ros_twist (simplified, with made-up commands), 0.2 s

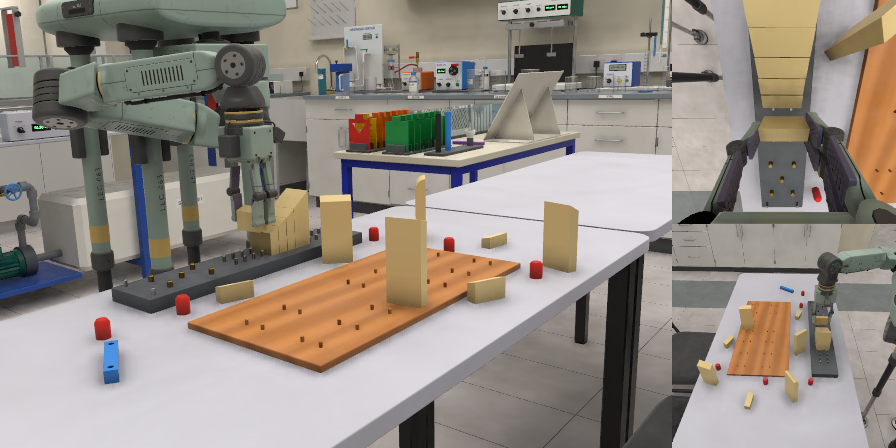R 464 -206 850, 0 0 -100, 100 -1 0, 53. Base. Camera 1316 -994 1081, -63 75 -22, 77 64 -4

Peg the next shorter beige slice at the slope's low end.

twist: {linear: {x: -0.002, y: 0.022, z: -0.049}, angular: {x: 0.02, y: 0.01, z: 0.01}}
gripper: {position: 0.040}
cmd_vel: {linear: {x: 0.000, y: 0.000}, angular: {z: 0.00}}
